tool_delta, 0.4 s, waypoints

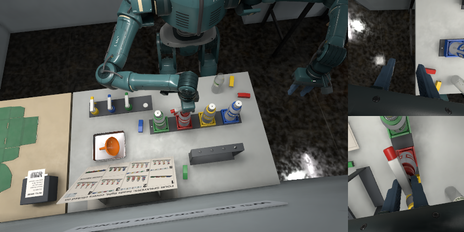R 38 804 331, 0 100 0, -12 0 99, 20. L 497 767 381, -2 99 -14, -99 0 13, 40. Base. Camera 1021, -1 94 34, 100 1 0

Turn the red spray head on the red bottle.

R500500500500500500515 L500500500 B500500500
